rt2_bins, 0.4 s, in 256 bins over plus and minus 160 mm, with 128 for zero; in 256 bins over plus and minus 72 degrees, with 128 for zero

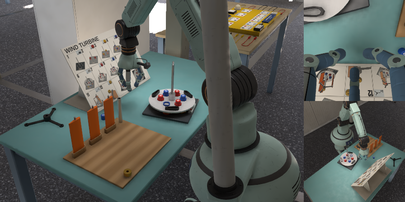R 430 -174 107, 1 -2 -100, 56 83 -1, 34, tips 0 -25 147, 22 12 147, -22 13 146. Base. Camera -242 794 713, 44 -75 -50, -86 -50 0

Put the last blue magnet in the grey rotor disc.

0 133 136 128 127 127 103 194 128 128 128 128 128 128 128 128 128 128 128 128
